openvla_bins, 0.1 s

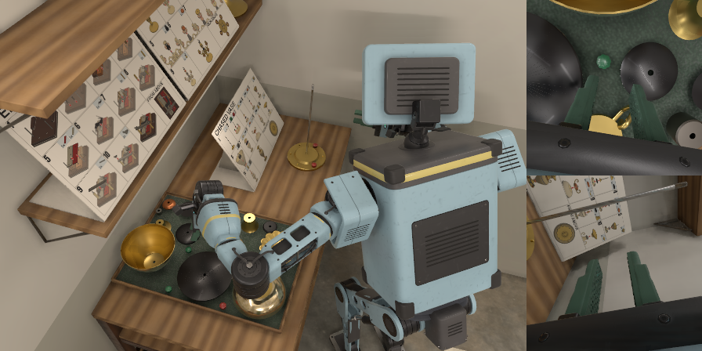R 351 -219 1603, -94 -23 27, -4 -68 -73, 29. L -231 189 1433, -33 68 66, -16 -73 67, 34. Base. Camera 1274, -1 -67 -74

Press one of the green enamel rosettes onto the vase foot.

128 128 128 128 128 128 67 123 134 130 128 124 123 75 128 128 128
